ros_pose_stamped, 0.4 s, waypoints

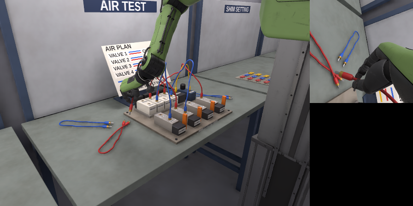R 192 -549 1013, -33 -39 -86, 75 -66 1, 0, tips 20 37 125, 21 56 126, 6 33 91, -11 42 110. Base. Camera 574 213 1361, -50 -77 -39, -84 55 0
pose: {position: {x: 0.1919, y: -0.5488, z: 1.0131}, orientation: {x: 0.881, y: 0.394, z: -0.237, w: 0.112}}
gripper: {position: 0.0000}
thumb: {thumb_x: 0.0195, thumb_y: 0.0373, thumb_z: 0.1251}
index: {index_x: 0.0206, index_y: 0.0562, index_z: 0.1265}
middle: {middle_x: 0.0056, middle_y: 0.0333, middle_z: 0.0913}
ring: {ring_x: -0.0115, ring_y: 0.0419, ring_z: 0.1098}
base: {forward: 0.0000, left: 0.0000, turn_left: 0.000}

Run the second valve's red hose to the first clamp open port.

pose: {position: {x: 0.1874, y: -0.5511, z: 1.0381}, orientation: {x: 0.853, y: 0.395, z: -0.308, w: 0.146}}
thumb: {thumb_x: 0.0195, thumb_y: 0.0404, thumb_z: 0.1243}
index: {index_x: 0.0205, index_y: 0.0539, index_z: 0.1258}
middle: {middle_x: 0.0056, middle_y: 0.0332, middle_z: 0.0913}
ring: {ring_x: -0.0109, ring_y: 0.0406, ring_z: 0.1085}
